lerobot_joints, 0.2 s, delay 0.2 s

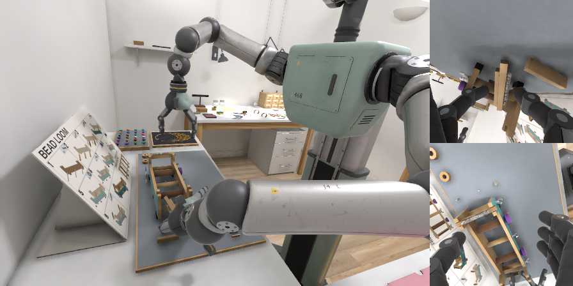R joints 121 42 -122 110 -73 18 -2, 508 -244 203, 0 0 -100, -91 41 0, 99, tips 0 -59 145, 23 58 147, 0 58 147, -23 58 147. L joints 60 35 -73 76 -54 21 -36, 584 32 55, -2 -79 -61, 94 19 -28, 33, tips 0 26 145, 23 -99 132, 0 -24 147, -23 -102 130. Torso joints 757. Camera 720 466 456, -43 -82 -37, -90 43 9
{"right_j1.pos": 121.4, "right_j2.pos": 42.2, "right_j3.pos": -122.3, "right_j4.pos": 109.6, "right_j5.pos": -72.7, "right_j6.pos": 18.1, "right_j7.pos": -2.3, "right_grip.pos": 79, "right_thumb_x.pos": 0.0, "right_thumb_y.pos": -59.3, "right_thumb_z.pos": 145.2, "right_index_x.pos": 23.0, "right_index_y.pos": 57.9, "right_index_z.pos": 146.8, "right_middle_x.pos": 0.0, "right_middle_y.pos": 57.7, "right_middle_z.pos": 146.7, "right_ring_x.pos": -23.0, "right_ring_y.pos": 57.9, "right_ring_z.pos": 146.7, "left_j1.pos": 60.1, "left_j2.pos": 34.9, "left_j3.pos": -72.9, "left_j4.pos": 75.7, "left_j5.pos": -54.3, "left_j6.pos": 21.1, "left_j7.pos": -35.9, "left_grip.pos": 26, "left_thumb_x.pos": 0.0, "left_thumb_y.pos": 26.1, "left_thumb_z.pos": 144.9, "left_index_x.pos": 23.0, "left_index_y.pos": -99.1, "left_index_z.pos": 132.3, "left_middle_x.pos": 0.0, "left_middle_y.pos": -24.2, "left_middle_z.pos": 146.5, "left_ring_x.pos": -23.0, "left_ring_y.pos": -101.6, "left_ring_z.pos": 130.2, "t1.pos": 756.6}

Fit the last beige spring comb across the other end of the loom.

{"right_j1.pos": 121.4, "right_j2.pos": 42.2, "right_j3.pos": -122.3, "right_j4.pos": 109.6, "right_j5.pos": -72.7, "right_j6.pos": 18.1, "right_j7.pos": -2.3, "right_grip.pos": 80, "right_thumb_x.pos": 0.0, "right_thumb_y.pos": -59.3, "right_thumb_z.pos": 145.0, "right_index_x.pos": 23.0, "right_index_y.pos": 58.2, "right_index_z.pos": 146.7, "right_middle_x.pos": 0.0, "right_middle_y.pos": 57.7, "right_middle_z.pos": 146.5, "right_ring_x.pos": -23.0, "right_ring_y.pos": 57.5, "right_ring_z.pos": 146.6, "left_j1.pos": 59.7, "left_j2.pos": 33.3, "left_j3.pos": -73.3, "left_j4.pos": 74.4, "left_j5.pos": -53.6, "left_j6.pos": 20.5, "left_j7.pos": -36.1, "left_grip.pos": 26, "left_thumb_x.pos": 0.0, "left_thumb_y.pos": 26.0, "left_thumb_z.pos": 145.0, "left_index_x.pos": 23.0, "left_index_y.pos": -103.3, "left_index_z.pos": 128.1, "left_middle_x.pos": 0.0, "left_middle_y.pos": -24.7, "left_middle_z.pos": 146.6, "left_ring_x.pos": -23.0, "left_ring_y.pos": -103.2, "left_ring_z.pos": 128.5, "t1.pos": 756.6}
